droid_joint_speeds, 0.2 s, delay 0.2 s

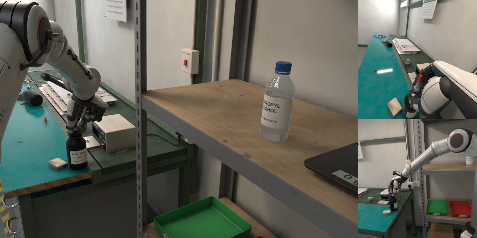R joints -104 50 69 30 20 -15, -229 803 166, -39 6 -92, -3 100 8, 35, tips 22 40 175, 34 96 177, 9 97 177, -14 57 88, -30 56 79. Torso joints 530. Camera 368 -183 625, -20 91 -36, 97 23 3

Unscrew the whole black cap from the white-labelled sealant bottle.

[0.00, 0.01, -0.01, -0.07, -0.01, 0.07, 0.86, 0.002, 0.005, -0.005, 0.000, 0.000, 0.000, 0.000, 0.000, 0.000, -0.004, 0.001, -0.012, 0.001, 0.001, -0.006, -0.002]
